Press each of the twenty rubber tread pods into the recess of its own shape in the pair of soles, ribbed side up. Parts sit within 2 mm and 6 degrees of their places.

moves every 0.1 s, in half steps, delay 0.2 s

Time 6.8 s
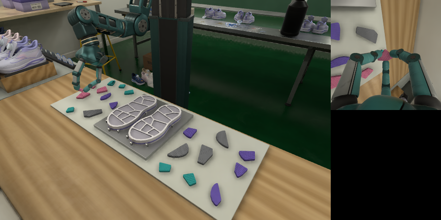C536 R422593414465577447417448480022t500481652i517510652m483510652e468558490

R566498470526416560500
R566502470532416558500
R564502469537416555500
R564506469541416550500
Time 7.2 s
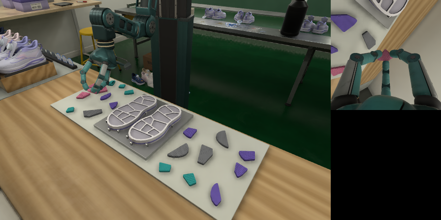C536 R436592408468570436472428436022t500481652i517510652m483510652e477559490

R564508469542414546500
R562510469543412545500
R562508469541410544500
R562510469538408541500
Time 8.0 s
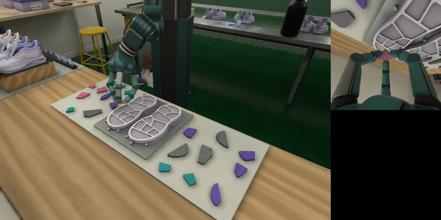C536 R463596395490589455592490461022t500481652i517510652m483510652e487556479

R562514469533400523500
R559516470535404517500
R554520475536412511500
R540522479532432506500
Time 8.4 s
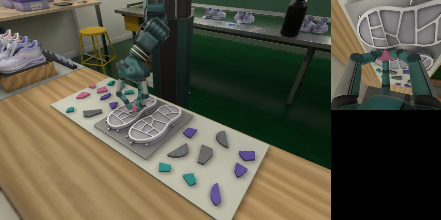C536 R476598389498597474594511531022t500481652i517510652m483510652e491554475

R526522485527456502500
R512514493517478499500
hold
R499500502
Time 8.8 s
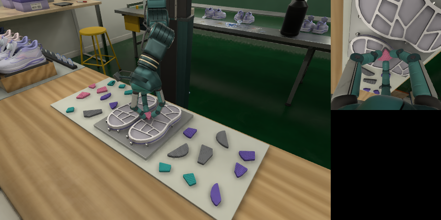C536 R485603385499600497567503574022t500481652i517510652m483510652e492549466

hold
hold
R496504499t500503499i495498498m505496498
R494508498500498500500t500502499i496498498m504497498
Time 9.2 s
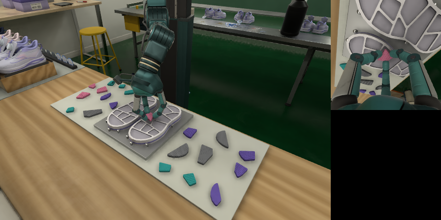C536 R485604385500600500564500576022t500481652i517510652m483510652e492548465

R494512498i497499498m504497498
R498512499m504497498
Rt500502499i497499499m503497498
Ri497499499
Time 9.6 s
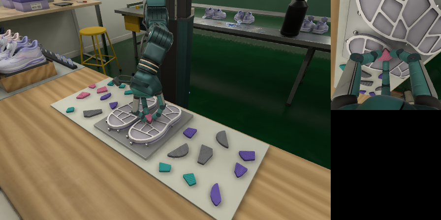C536 R485605385500600500564500577023t500481652i517510652m483510652e492548465

R500500500t500501500
Ri497499499m503498499
Ri497499499
Ri498499499
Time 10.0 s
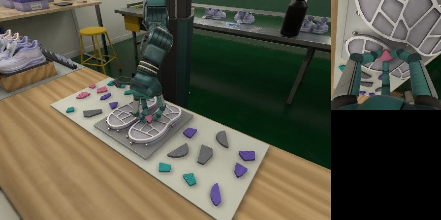C536 R485606385500600500564500577023t500481652i517510652m483510652e492548465

R500502500m502498499
Rt500501500i499500500m501499500
Rt500499500i501500500m499500500
Ri501501500m499501500
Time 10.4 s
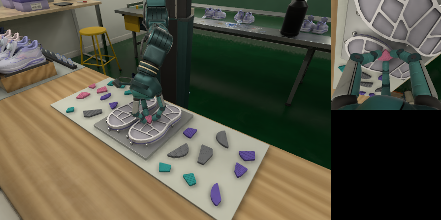C536 R484606385500600500564500577023t500480652i518510652m483510652e492548465

Rt500498500i502501500m498501500
Rt500497500i502501500m497502500
Rt500496500i503502500m496502500
Ri502501500m496502500
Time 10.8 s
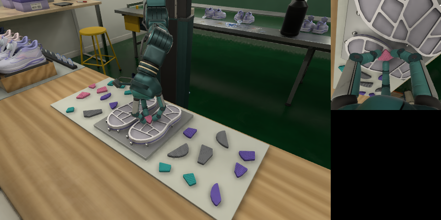C536 R484606385500600500564500577027t500479653i519511652m481511652e492548465

Rm496502500
Rm498501500
hold
R500490500m501500500
R501478502
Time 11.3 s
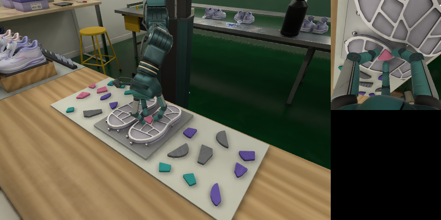C536 R484606385500600500564500577034t500475653i521512652m477513652e492548465

R514480515509500492500t500499500
R527490529517500486500i501500500
R522504524516500488500
R509516511
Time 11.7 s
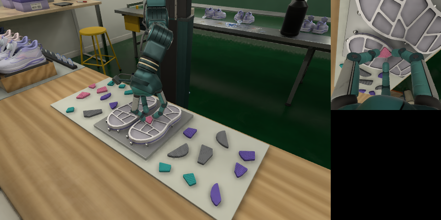C536 R486603386502600502564497577034t500475653i521512652m478513652e492548465

R499516502
hold
hold
R501494502t500498501
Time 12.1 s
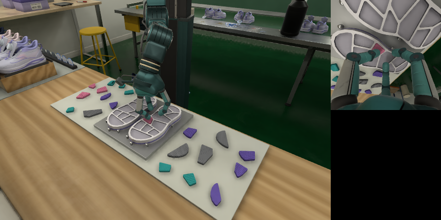C536 R488605389507599508563489577033t500476652i522513652m478513652e492547464

R496482505500500500500
R476484516495500503500
R450494535492502506500
R419500559491506510500
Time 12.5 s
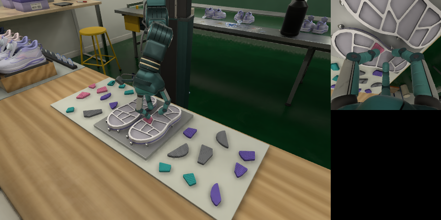C536 R488603390507599508563489577034t500474653i522513652m478513652e492548464

R396500573491508510500
R386502580494510506500
R385502582497512503500
R390508579499514502500
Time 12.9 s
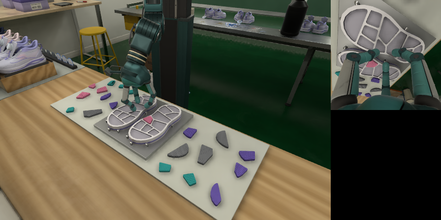C536 R473602400502600502566498575035t500474653i522513652m478513652e487555477

R401516570499514502500
R434534545
R469546520502504501500
R492536506502502501500
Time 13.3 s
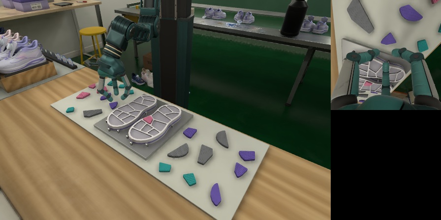C536 R450604416500600500573500568035t500474653i522513652m478513652e481560490

R498514499
hold
hold
R499510502
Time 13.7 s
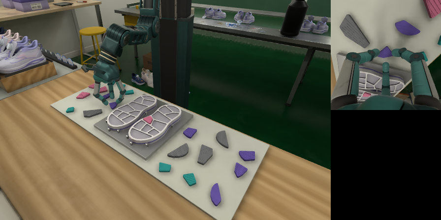C536 R446610419500600500574500567035t500474653i522513652m478513652e481561492

R499522504500498500500
R499524504
R500516500
R500508500
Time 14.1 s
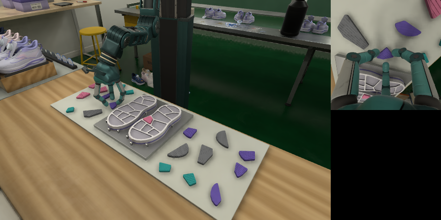C536 R446613419500600500574500567035t500474653i522513652m478513652e481561493

hold
hold
Rt500503500i498499501m501499501
Rt500506500i496498501m503498501
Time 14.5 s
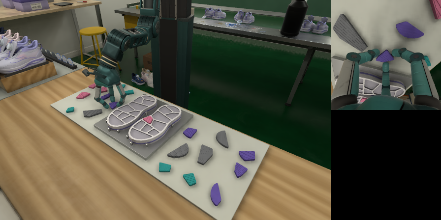C536 R446615419500600500574500567035t500474653i522513652m478513652e481561493

Ri496497500m504498500
Rt500506500i495497500m505497500
Rt500501500i494497500m501499500
Ri497498499
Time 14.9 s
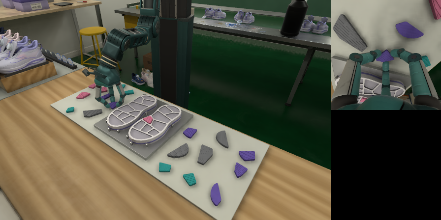C536 R446615419500600500574500567027t500479653i518511653m480512653e481561493

Rt500505498i495497497m506497497
Rt500507497i494497496m508495496
Rt500506498i496497498m507496497
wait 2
R500472500i495497498
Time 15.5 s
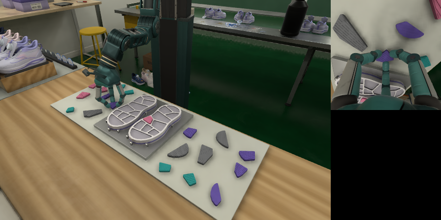C536 R446615419500600500574500567024t500480653i517510653m481511653e481561493

R502444499496506501500
R514430494477530506500
R530434492460558509500m507496497
R543448490453578502500t500506497i494497497m507495497
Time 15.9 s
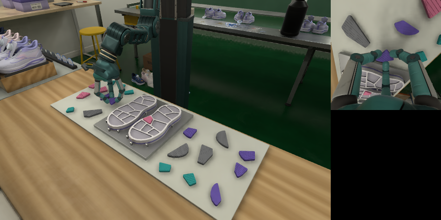C536 R446607419499600497576502565024t500480653i517510653m481511653e481561493

R547464483452588492500t500507497i493496497m508495497
R548478479454592480500
R549486477453594469500
R547488475454592459500m508495496
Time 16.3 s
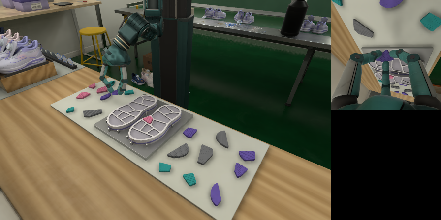C536 R455597416490594467598514510024t500480653i516509652m481511653e486563499

R549488477454588452500
R549488477456584445500
R548488479457580437500
R546488479460576431500
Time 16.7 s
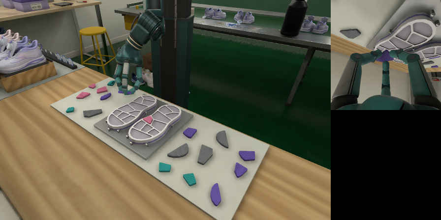C536 R465595410488582445583478449024t500480653i516509652m481511653e488562497

R546492479464572426500
R545494476470570420500
R545496476480568416500
R546498474492566416500
